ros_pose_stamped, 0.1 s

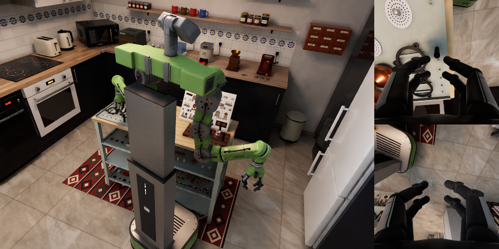R 151 -498 92, -9 -4 -100, 43 -90 0, 31, tips 18 -24 147, 18 23 146, -18 24 147, -18 -24 146. L 194 614 110, 0 0 -100, -100 -10 0, 25, tips 18 21 147, 18 -21 147, -18 -20 147, -18 20 146. Base. Camera -802 -678 1109, 68 46 -58, 59 -81 6
right_pose: {position: {x: 0.1513, y: -0.4984, z: 0.0920}, orientation: {x: 0.974, y: 0.221, z: -0.048, w: 0.010}}
right_gripper: {position: 0.0310}
right_thumb: {thumb_x: 0.0183, thumb_y: -0.0236, thumb_z: 0.1465}
right_index: {index_x: 0.0184, index_y: 0.0234, index_z: 0.1463}
right_middle: {middle_x: -0.0184, middle_y: 0.0239, middle_z: 0.1468}
right_ring: {ring_x: -0.0184, ring_y: -0.0236, ring_z: 0.1464}
left_pose: {position: {x: 0.1938, y: 0.6135, z: 0.1104}, orientation: {x: -0.741, y: 0.671, z: -0.002, w: 0.000}}
left_gripper: {position: 0.0251}
left_thumb: {thumb_x: 0.0185, thumb_y: 0.0206, thumb_z: 0.1466}
left_index: {index_x: 0.0184, index_y: -0.0205, index_z: 0.1468}
left_middle: {middle_x: -0.0184, middle_y: -0.0205, middle_z: 0.1468}
left_ring: {ring_x: -0.0184, ring_y: 0.0202, ring_z: 0.1462}
base: {forward: 0.0000, left: 0.0000, turn_left: 0.000}

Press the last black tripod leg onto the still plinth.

right_pose: {position: {x: 0.1511, y: -0.4986, z: 0.0920}, orientation: {x: 0.974, y: 0.221, z: -0.048, w: 0.010}}
right_gripper: {position: 0.0308}
right_thumb: {thumb_x: 0.0183, thumb_y: -0.0232, thumb_z: 0.1465}
right_index: {index_x: 0.0184, index_y: 0.0227, index_z: 0.1462}
right_middle: {middle_x: -0.0184, middle_y: 0.0238, middle_z: 0.1469}
right_ring: {ring_x: -0.0184, ring_y: -0.0239, ring_z: 0.1465}
left_pose: {position: {x: 0.1942, y: 0.6132, z: 0.1102}, orientation: {x: -0.741, y: 0.672, z: -0.002, w: 0.002}}
left_gripper: {position: 0.0246}
left_thumb: {thumb_x: 0.0185, thumb_y: 0.0206, thumb_z: 0.1468}
left_index: {index_x: 0.0184, index_y: -0.0206, index_z: 0.1461}
left_middle: {middle_x: -0.0184, middle_y: -0.0202, middle_z: 0.1465}
left_ring: {ring_x: -0.0184, ring_y: 0.0201, ring_z: 0.1461}
base: {forward: -0.0001, left: 0.0001, turn_left: 0.000}
